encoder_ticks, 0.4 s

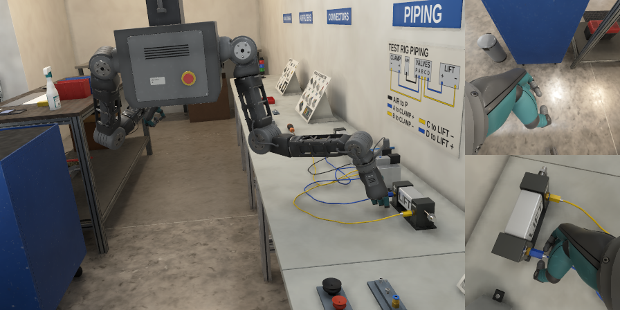R joints -6 6 126 89 12 -82 65, -195 -684 835, 58 -37 -72, -79 -5 -61, 13, tips 18 27 107, 17 67 108, 6 44 74, -10 41 66. L joints 15 16 -25 115 -1 -115 145, 507 195 990, 53 -27 -80, 28 -84 47, 13, tips 17 -27 106, 17 -67 108, 6 -44 74, -10 -41 66. Torso joints 461. Base. Camera -1489 -251 1447, 95 5 -31, 2 -100 -9
1974,2117,3486,3061,2187,1119,2789,13,18,27,107,17,67,108,6,44,74,-10,41,66,2224,2224,1759,3351,2035,741,3694,13,17,-27,106,17,-67,108,6,-44,74,-10,-41,66,461,0,0,2048

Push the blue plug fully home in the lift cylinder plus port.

2074,2205,3600,3070,2066,1094,2660,13,18,27,107,17,67,108,6,44,74,-10,41,66,2223,2225,1760,3353,2036,739,3694,13,18,-27,106,18,-67,108,6,-44,74,-10,-41,66,461,0,0,2048
